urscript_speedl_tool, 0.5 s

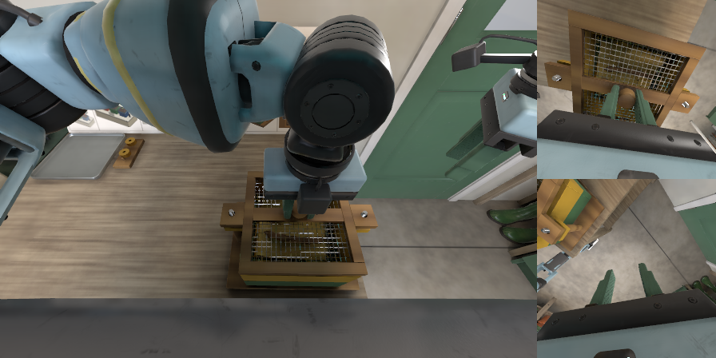R 310 236 206, 0 100 0, 52 0 86, 42. L 50 282 142, 0 100 0, 100 0 -1, 27. Base. Head 0 54. Camera 448, 0 81 59, 100 0 0

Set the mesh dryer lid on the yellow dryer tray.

speedl(in_tool([0.000, 0.000, -0.001, 0.00, 0.00, 0.00]), a=5) # right
rq_move(157) # right
speedl(in_tool([0.001, 0.000, 0.022, 0.00, 0.00, 0.00]), a=5) # left
rq_move(255) # left
set_base([0.000, 0.000, 0.000])
set_head([0.00, 0.00])
